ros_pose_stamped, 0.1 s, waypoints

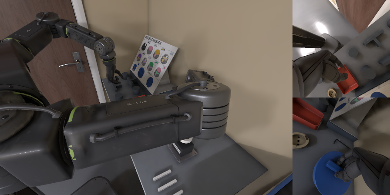R 622 -169 912, -14 -17 -98, 67 71 -22, 11, tips 11 22 104, 21 44 104, 3 47 104, -11 48 101, -23 46 92. L 477 155 1002, 68 -18 -71, 69 -18 70, 9, tips 13 -24 105, 13 -54 105, 6 -37 63, -8 -34 55, -18 -33 50. Base. Camera 131 -421 1352, 56 59 -58, 72 -69 -1
right_pose: {position: {x: 0.6225, y: -0.1694, z: 0.9123}, orientation: {x: -0.365, y: -0.925, z: 0.105, w: 0.032}}
right_gripper: {position: 0.0107}
right_thumb: {thumb_x: 0.0111, thumb_y: 0.0222, thumb_z: 0.1042}
right_index: {index_x: 0.0209, index_y: 0.0440, index_z: 0.1037}
right_middle: {middle_x: 0.0033, middle_y: 0.0470, middle_z: 0.1036}
right_ring: {ring_x: -0.0106, ring_y: 0.0476, ring_z: 0.1009}
right_little: {little_x: -0.0234, little_y: 0.0459, little_z: 0.0917}
left_pose: {position: {x: 0.4769, y: 0.1553, z: 1.0021}, orientation: {x: 0.732, y: 0.566, z: 0.230, w: 0.301}}
left_gripper: {position: 0.0090}
left_thumb: {thumb_x: 0.0125, thumb_y: -0.0239, thumb_z: 0.1048}
left_index: {index_x: 0.0131, index_y: -0.0544, index_z: 0.1054}
left_middle: {middle_x: 0.0056, middle_y: -0.0366, middle_z: 0.0626}
left_ring: {ring_x: -0.0085, ring_y: -0.0338, ring_z: 0.0552}
left_little: {little_x: -0.0180, little_y: -0.0330, little_z: 0.0499}
base: {forward: 0.0000, left: 0.0000, turn_left: 0.000}

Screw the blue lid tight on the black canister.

right_pose: {position: {x: 0.6212, y: -0.1715, z: 0.8972}, orientation: {x: -0.527, y: -0.843, z: 0.094, w: 0.055}}
right_gripper: {position: 0.0000}
right_thumb: {thumb_x: 0.0165, thumb_y: 0.0542, thumb_z: 0.0906}
right_index: {index_x: 0.0165, index_y: 0.0322, index_z: 0.0975}
right_middle: {middle_x: 0.0034, middle_y: 0.0397, middle_z: 0.1006}
right_ring: {ring_x: -0.0104, ring_y: 0.0457, ring_z: 0.1003}
right_little: {little_x: -0.0225, little_y: 0.0445, little_z: 0.0910}
left_pose: {position: {x: 0.4790, y: 0.1541, z: 1.0015}, orientation: {x: 0.734, y: 0.564, z: 0.229, w: 0.302}}
left_gripper: {position: 0.0087}
left_thumb: {thumb_x: 0.0129, thumb_y: -0.0243, thumb_z: 0.1043}
left_index: {index_x: 0.0131, index_y: -0.0543, index_z: 0.1054}
left_middle: {middle_x: 0.0056, middle_y: -0.0366, middle_z: 0.0627}
left_little: {little_x: -0.0178, little_y: -0.0331, little_z: 0.0499}
base: {forward: 0.0000, left: -0.0003, turn_left: 0.000}
